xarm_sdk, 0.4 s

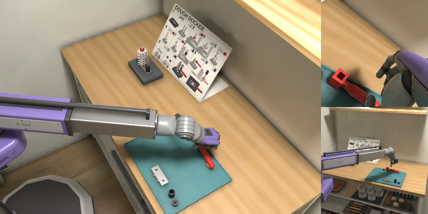R 644 -587 81, 0 0 -100, 92 -39 0, 18, tips 17 22 105, 17 74 106, 6 36 86, -9 31 78, -18 32 70. Base. Camera 29 -940 1172, 45 44 -78, 70 -71 0
arm.set_servo_cartesian([644.4, -587.5, 81.1, -179.9, 0.1, 66.9])
arm.set_gripper_position(166)
arm.move_thumb(17.0, 21.9, 104.5)
arm.move_index(17.1, 73.8, 105.5)
arm.move_middle(6.1, 36.4, 86.4)
arm.move_ring(-8.6, 31.3, 78.1)
arm.move_little(-18.2, 31.9, 69.9)
base.move(0.0, 0.0, 0.0)

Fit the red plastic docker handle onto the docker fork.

arm.set_servo_cartesian([645.1, -585.1, 81.4, -179.9, 0.2, 66.9])
arm.set_gripper_position(164)
arm.move_thumb(16.8, 22.2, 104.8)
arm.move_index(17.1, 73.6, 105.4)
arm.move_middle(6.0, 36.6, 86.6)
arm.move_ring(-8.6, 31.3, 77.4)
arm.move_little(-18.0, 32.1, 70.4)
